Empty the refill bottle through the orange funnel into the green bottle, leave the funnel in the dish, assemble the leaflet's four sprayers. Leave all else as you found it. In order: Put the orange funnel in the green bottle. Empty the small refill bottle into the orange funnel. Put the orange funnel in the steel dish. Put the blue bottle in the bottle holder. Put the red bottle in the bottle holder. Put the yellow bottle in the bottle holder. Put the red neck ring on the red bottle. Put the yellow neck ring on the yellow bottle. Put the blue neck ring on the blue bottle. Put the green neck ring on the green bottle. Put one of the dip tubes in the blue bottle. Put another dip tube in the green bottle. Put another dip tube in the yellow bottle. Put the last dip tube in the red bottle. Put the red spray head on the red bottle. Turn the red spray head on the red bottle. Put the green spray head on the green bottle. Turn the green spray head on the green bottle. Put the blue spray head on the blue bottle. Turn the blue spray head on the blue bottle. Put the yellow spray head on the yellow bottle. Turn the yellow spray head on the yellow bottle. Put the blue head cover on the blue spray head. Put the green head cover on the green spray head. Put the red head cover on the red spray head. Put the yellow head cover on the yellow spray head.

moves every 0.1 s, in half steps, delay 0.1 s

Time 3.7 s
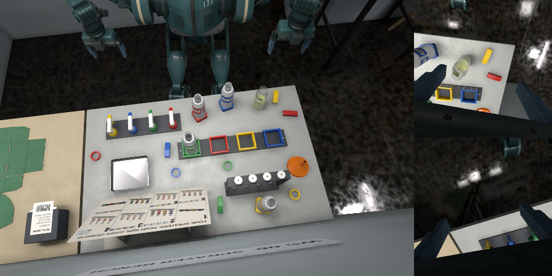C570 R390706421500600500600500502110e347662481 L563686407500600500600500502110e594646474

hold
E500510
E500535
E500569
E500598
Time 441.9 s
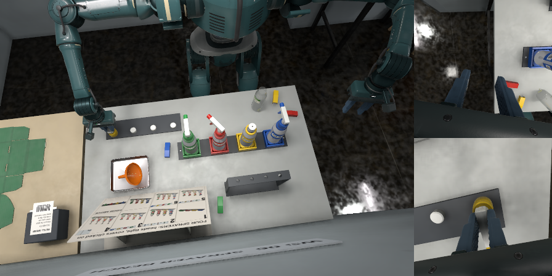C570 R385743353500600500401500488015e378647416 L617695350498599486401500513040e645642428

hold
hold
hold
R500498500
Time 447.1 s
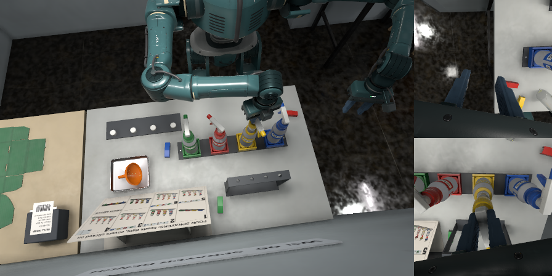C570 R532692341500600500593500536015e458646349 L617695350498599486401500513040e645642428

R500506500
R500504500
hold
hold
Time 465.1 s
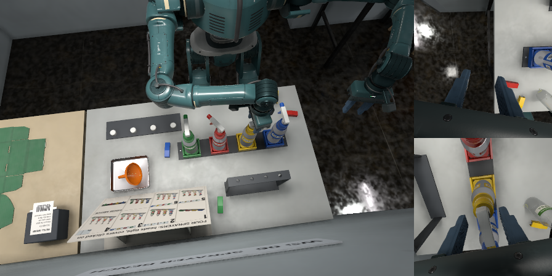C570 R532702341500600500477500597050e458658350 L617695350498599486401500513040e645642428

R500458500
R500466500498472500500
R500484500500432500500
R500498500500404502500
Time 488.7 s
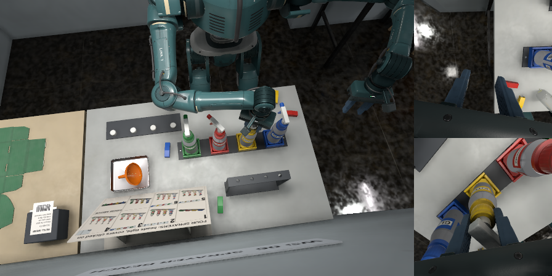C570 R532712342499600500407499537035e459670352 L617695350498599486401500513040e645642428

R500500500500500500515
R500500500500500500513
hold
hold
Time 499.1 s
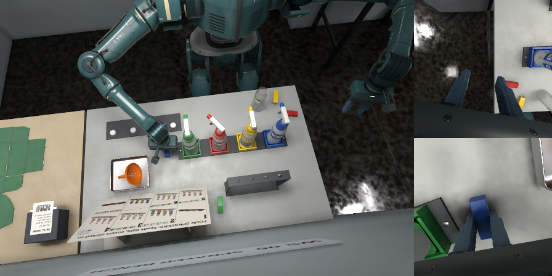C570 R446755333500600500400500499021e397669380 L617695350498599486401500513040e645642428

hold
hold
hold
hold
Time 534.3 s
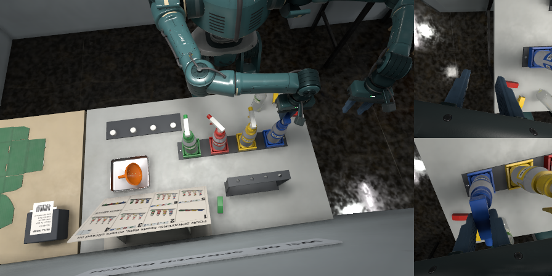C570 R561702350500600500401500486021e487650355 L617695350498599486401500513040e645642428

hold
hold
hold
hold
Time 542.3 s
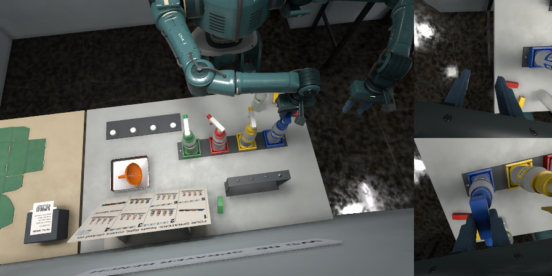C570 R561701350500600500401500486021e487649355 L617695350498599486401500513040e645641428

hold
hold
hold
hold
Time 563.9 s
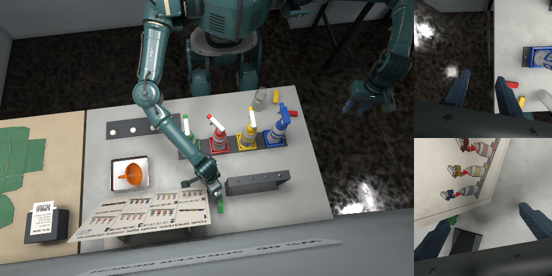C570 R493748293506599490444512582108e443673354 L617695350498599486401500513040e645641428

R504510497
R502510498
R502508498
R502508498
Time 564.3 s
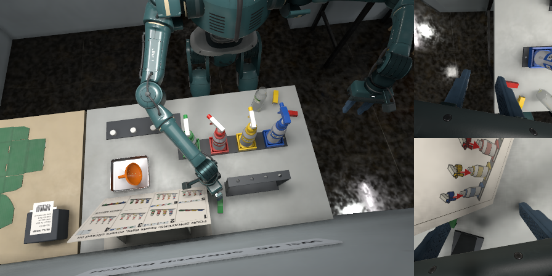C570 R493750292506599490444512582108e445674354 L617695350498599486401500513040e645641428

R502508498
R500508500
R500506500
R500506498
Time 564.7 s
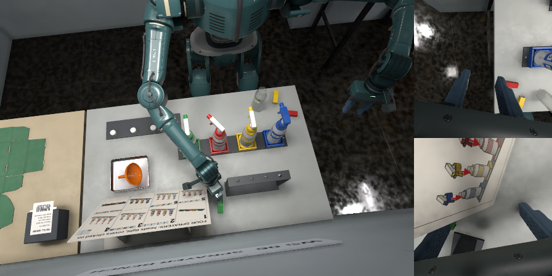C570 R494752292506599490444512582108e446675354 L617695350498599486401500513040e645641428

R502508498
R500508500
R500500500
hold
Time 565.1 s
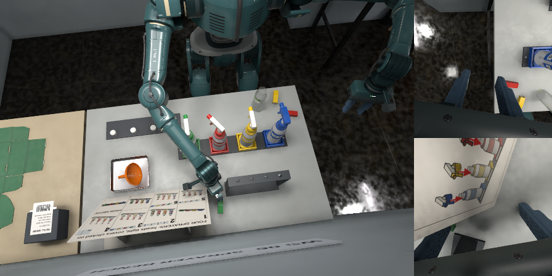C570 R494752292507599490444512582108e447675355 L617695350498599486401500513040e645641428

hold
R500500502
hold
hold
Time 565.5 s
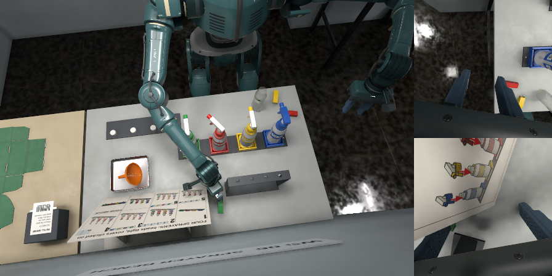C570 R494752292506599490444512582108e447675354 L617695350498599486401500513040e645641428

hold
hold
hold
hold
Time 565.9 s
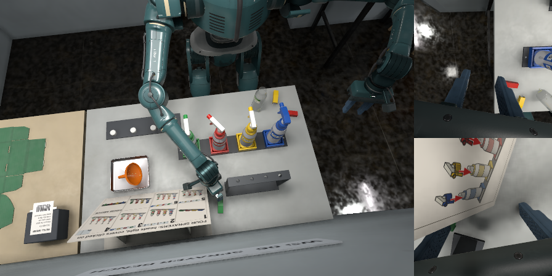C570 R494752292506599490444512582108e447675354 L617695350498599486401500513040e645641428

hold
hold
hold
hold
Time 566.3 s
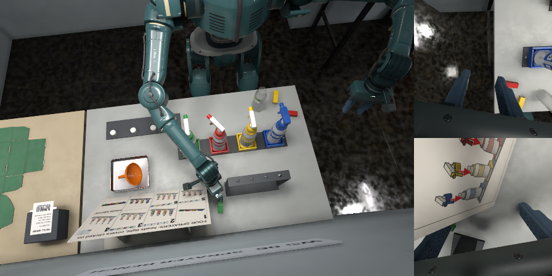C570 R494752292506599490444512582108e447675354 L617695350498599486401500513040e645641428

hold
hold
hold
hold
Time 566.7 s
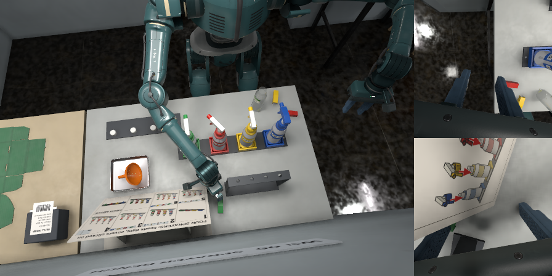C570 R494752292506599490444512582108e447675354 L617695350498599486401500513040e645641428

hold
hold
hold
hold
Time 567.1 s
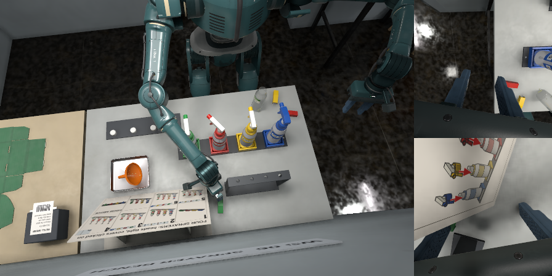C570 R494752292506599490444512582108e447675354 L617695350498599486401500513040e645641428

hold
hold
hold
hold
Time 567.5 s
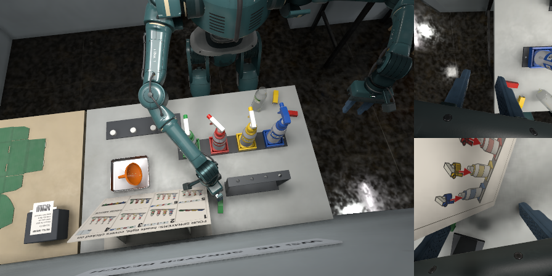C570 R494752292506599490444512582108e447675354 L617695350498599486401500513040e645641428

hold
hold
hold
hold
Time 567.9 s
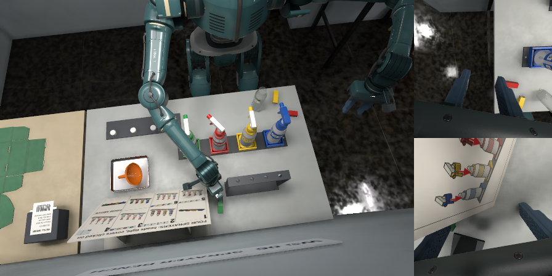C570 R494752292506599490444512582108e447675354 L617695350498599486401500513040e645641428

hold
hold
hold
hold
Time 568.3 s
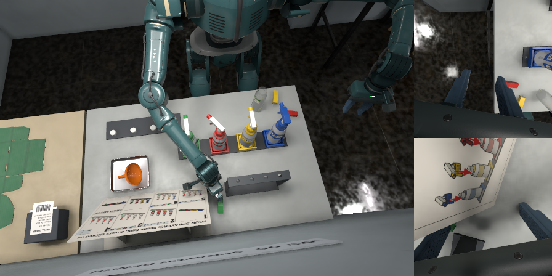C570 R494752292506599490444512582108e447675354 L617695350498599486401500513040e645641428

hold
hold
hold
hold
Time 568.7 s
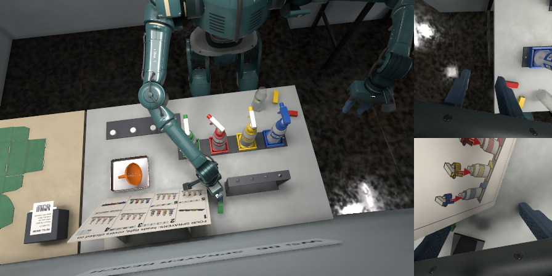C570 R494752292506599490444512582108e447675354 L617695350498599486401500513040e645641428

hold
hold
hold
hold
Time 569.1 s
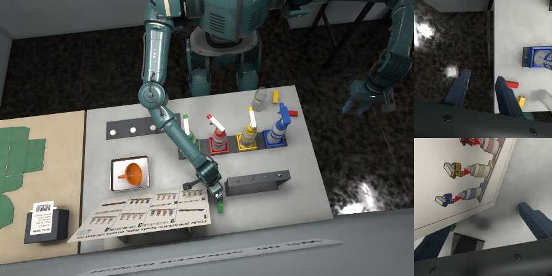C570 R494752292506599490444512582108e447675354 L617695350498599486401500513040e645641428

R500500500502500500500e502490496
Re503474490
Re506464489
Re507462489
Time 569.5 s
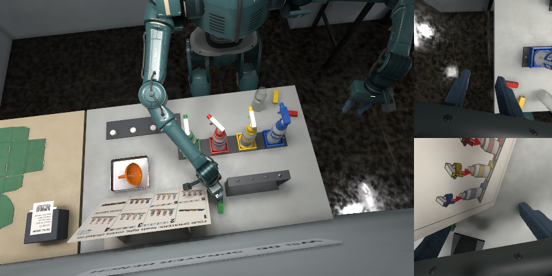C570 R494752292506599491444511582108e447672353 L617695350498599486401500513040e645642428

Re509464489
Re511464491
Re515466492
Re519466492
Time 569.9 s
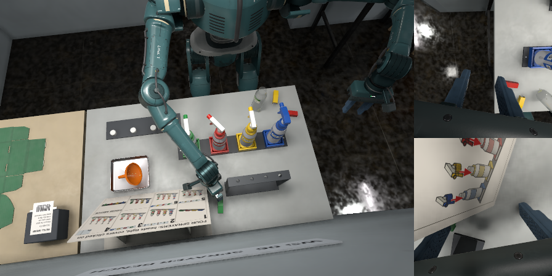C570 R494752292506599491444511582108e449665351 L617695350498599486401500513040e645642428

Re521468495
Re523470495
Re525472497
R500502502e527474497
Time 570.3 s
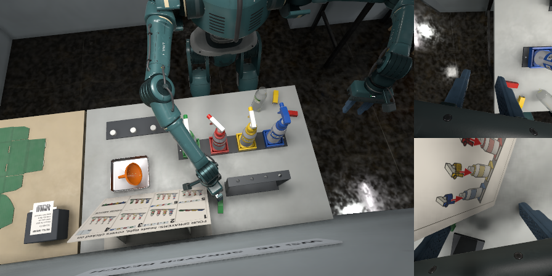C570 R494752292506599491444511582108e454658349 L617695350498599486401500513040e645642428

Re529476498
Re526480499
R500500500
hold
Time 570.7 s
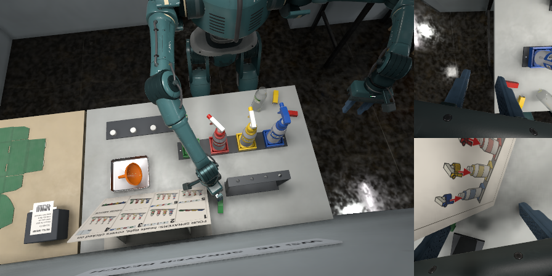C570 R494752292506599491444511582108e459653349 L617695350498599486401500513040e645642428

hold
hold
hold
hold
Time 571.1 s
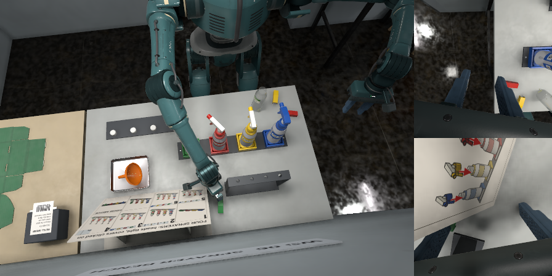C570 R494752292506599491443511582108e460653349 L617695350498599486401500513040e645642428

hold
hold
hold
hold
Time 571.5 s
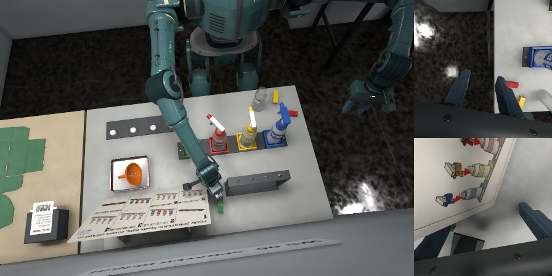C570 R494752292506599491443511582108e460653349 L617695350498599486401500513040e645642428

hold
hold
hold
hold
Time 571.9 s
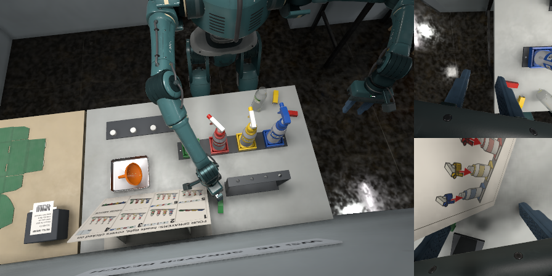C570 R494752292506599491443511582108e460653349 L617695350498599486401500513040e645642428

hold
hold
hold
hold
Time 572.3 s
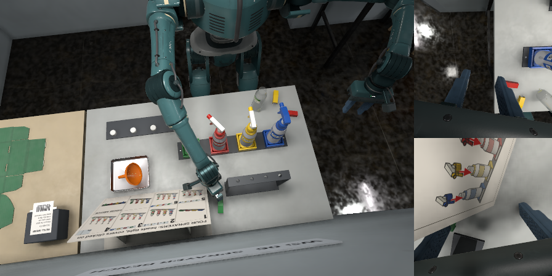C570 R494752292506599491444511582108e460653349 L617695350498599486401500513040e645642428

hold
hold
hold
hold
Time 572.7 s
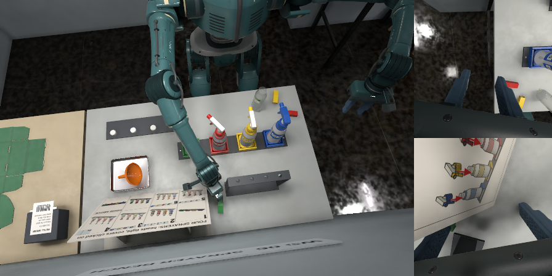C570 R494752292506599491444511582108e460653349 L617695350498599486401500513040e645642428

hold
hold
hold
hold
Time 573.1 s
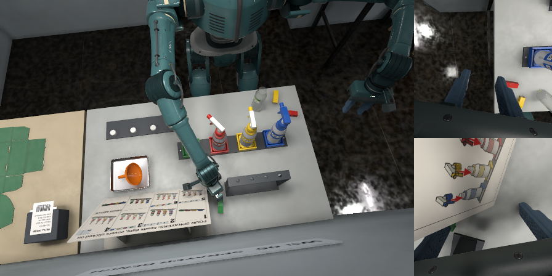C570 R494752292506599491444511582108e460653349 L617695350498599486401500513040e645642428

hold
hold
hold
hold
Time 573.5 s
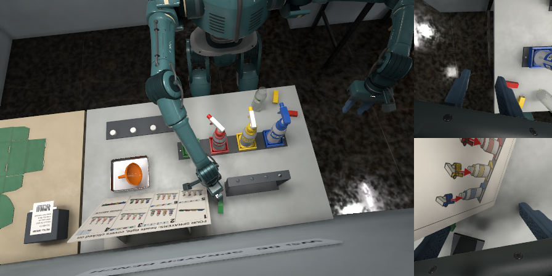C570 R494752292506599491444511582108e460653349 L617695350498599486401500513040e645642428

R500502500
R500504500
hold
hold
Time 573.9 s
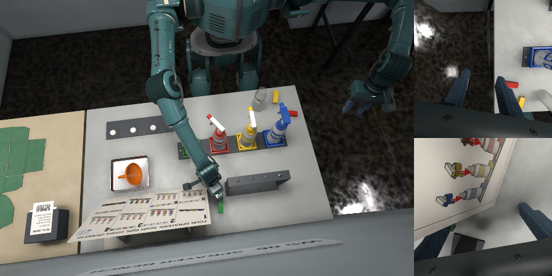C570 R494752292506599491444511582108e460653349 L617695350498599486401500513040e645642428

R500504502
hold
R497504506
R497504510
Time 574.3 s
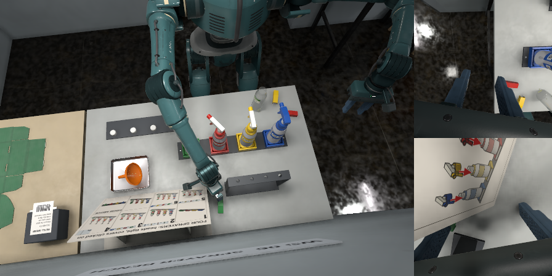C570 R494752292507599490444512582108e460653349 L617695350498599486401500513040e645642428

R498504514
R498506516
R498504516
R498504518
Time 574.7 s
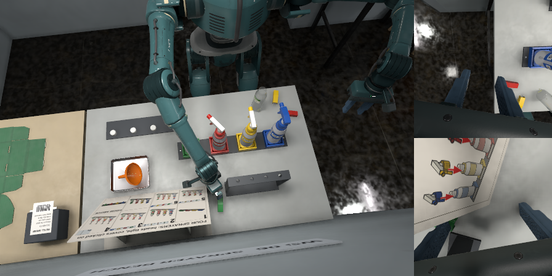C570 R494752294507599490444512582108e459651349 L617695350498599486401500513040e645642428

R498506516
R496506516
R496504516
R496506518
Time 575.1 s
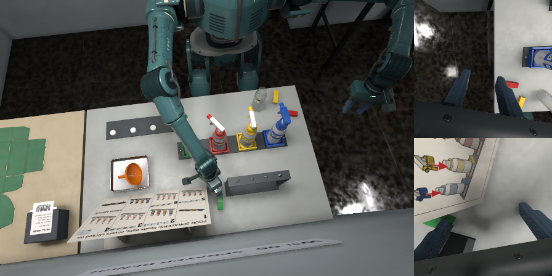C570 R493752297507599490444512582108e457648349 L617695350498599486401500513040e645642428

R498506516
R498506516
R498504516
R496504518
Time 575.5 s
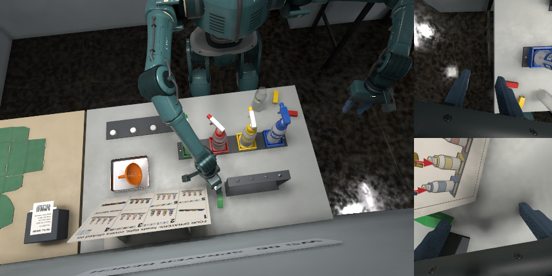C570 R493753299507599490444512582108e456647349 L617695350498599486401500513040e645642428

R496506516
R498506514
R498504512
R499504510
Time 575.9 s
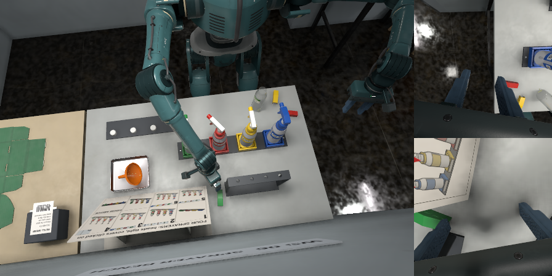C570 R493753302507599490444512582108e455645349 L617695350498599486401500513040e645642428

hold
hold
R498504504
hold
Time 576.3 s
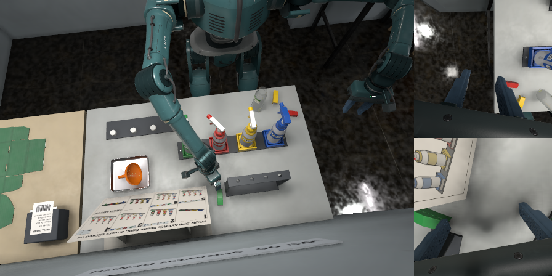C570 R492753303507599490444512582108e454645349 L617695350498599486401500513040e645642428

hold
hold
hold
hold
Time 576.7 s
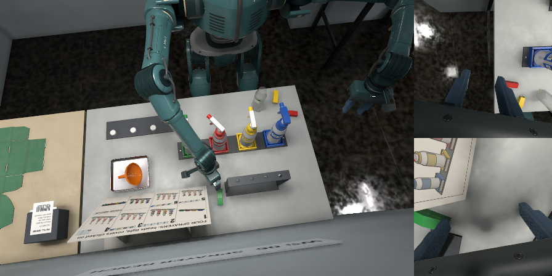C570 R492753303507599490444512582108e454645349 L617695350498599486401500513040e645642428

hold
hold
hold
hold
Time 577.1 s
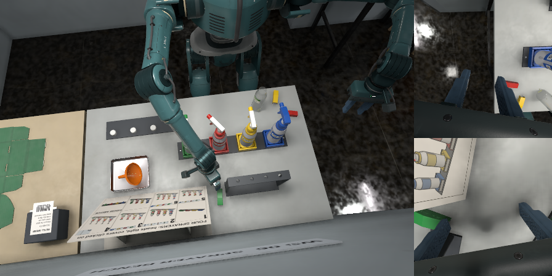C570 R492753303507599490444512582108e454645349 L617695350498599486401500513040e645642428

hold
hold
hold
hold
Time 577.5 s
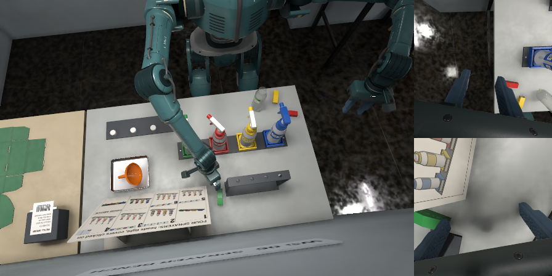C570 R492753303507599490444512582108e454645349 L617695350498599486401500513040e645642428

hold
hold
hold
hold
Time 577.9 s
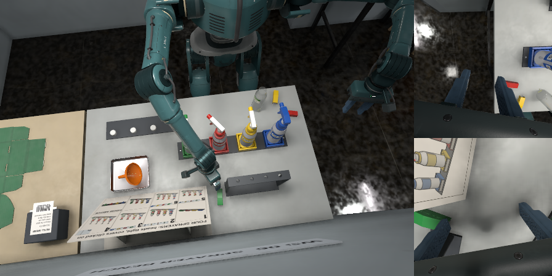C570 R492753303507599490444512582108e454645349 L617695350498599486401500513040e645642428

hold
hold
hold
hold
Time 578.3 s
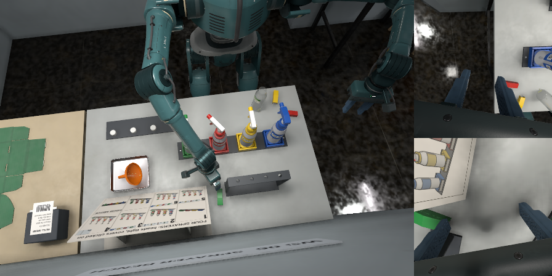C570 R492753303507599490444512582108e454645349 L617695350498599486401500513040e645642428

hold
hold
hold
hold
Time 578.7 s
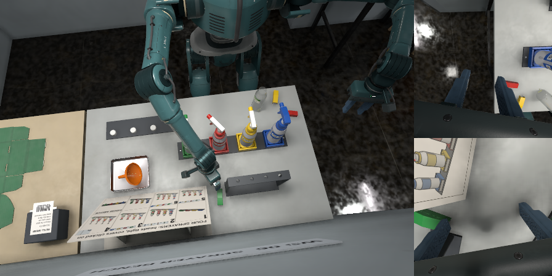C570 R492753303507599490444512582108e454645349 L617695350498599486401500513040e645642428

hold
hold
hold
hold
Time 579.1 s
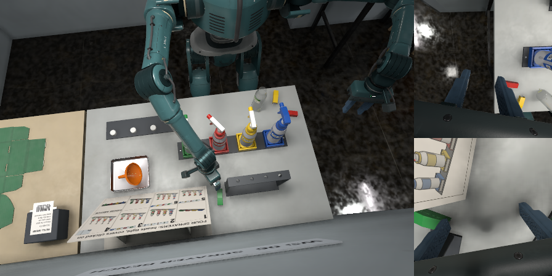C570 R492753303507599490444512582108e454645349 L617695350498599486401500513040e645642428

hold
hold
hold
hold
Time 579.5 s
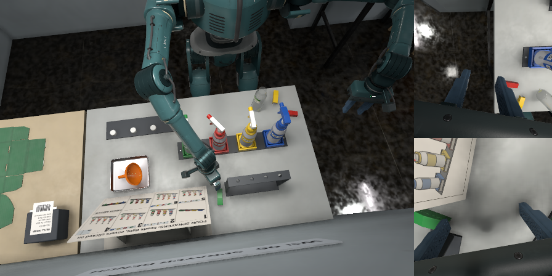C570 R492753303507599490444512582108e454645349 L617695350498599486401500513040e645642428

hold
hold
hold
hold
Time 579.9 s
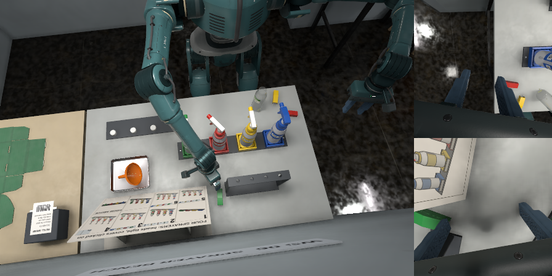C570 R492753303507599490444512582108e454645349 L617695350498599486401500513040e645642428

hold
hold
hold
hold
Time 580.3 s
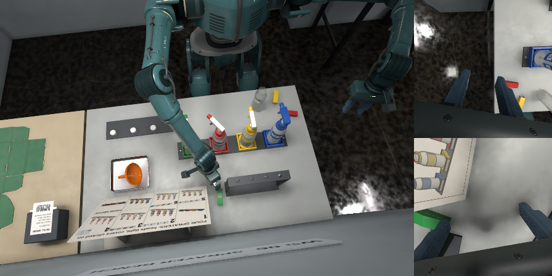C570 R492753303507599490444512582108e454645349 L617695350498599486401500513040e645642428

hold
hold
hold
hold
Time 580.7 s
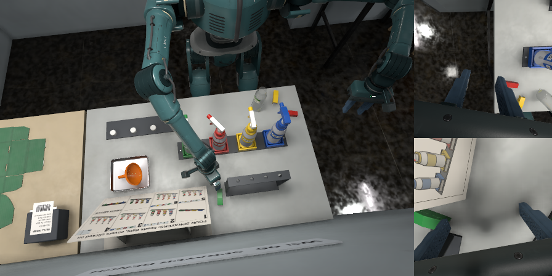C570 R492753303507599490444512582108e454645349 L617695350498599486401500513040e645642428

hold
hold
hold
hold
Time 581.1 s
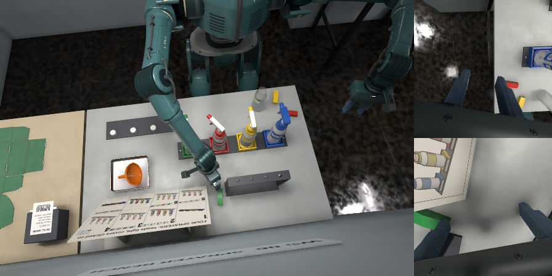C570 R492753303507599490444512582108e454645349 L617695350498599486401500513040e645642428

hold
hold
hold
hold
